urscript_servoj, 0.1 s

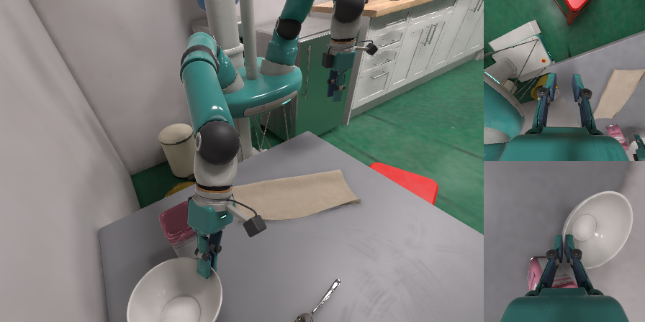R joints 20 69 29 -43 52 151, 706 -521 811, 30 -41 -86, 32 -81 50, 4. L joints -24 38 100 -23 53 107, 473 45 891, 0 0 -100, 92 -39 0, 29. Torso joints 492. Camera 935 -531 1229, -69 33 -64, 51 85 -10
servoj([0.3549, 1.2093, 0.5070, -0.7437, 0.9121, 2.6285]) # right
rq_move(243) # right
servoj([-0.4135, 0.6581, 1.7518, -0.4040, 0.9164, 1.8597]) # left
rq_move(178) # left
set_torso([0.492])

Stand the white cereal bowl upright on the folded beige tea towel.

servoj([0.3254, 1.0944, 0.6880, -0.7727, 0.8724, 2.6774]) # right
rq_move(255) # right
servoj([-0.4131, 0.6556, 1.7552, -0.4045, 0.9142, 1.8599]) # left
